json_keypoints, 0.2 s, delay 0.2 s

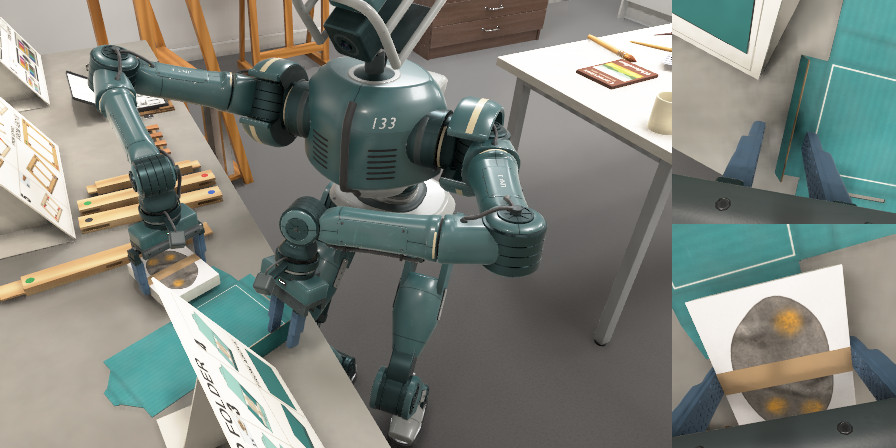R 424 -219 29, 0 0 -100, 94 -34 0, 107. L 460 36 26, 24 -8 -97, -32 -95 0, 36. Base. Camera 1035 414 761, -72 -35 -60, -44 90 0
{"right": {"points": [424.2, -218.6, 149.5, 364.3, -197.2, 29.4, 484.2, -240.3, 29.5]}, "left": {"points": [431.1, 46.5, 142.2, 451.1, 9.9, 26.2, 469.0, 62.9, 26.1]}, "base": [0.0, 0.0, 0.000]}

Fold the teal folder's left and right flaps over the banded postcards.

{"right": {"points": [424.1, -218.5, 150.1, 370.5, -199.4, 30.0, 477.8, -238.0, 30.2]}, "left": {"points": [431.0, 46.5, 142.1, 456.8, 26.9, 26.2, 463.2, 45.9, 26.1]}, "base": [0.1, 0.0, 0.000]}
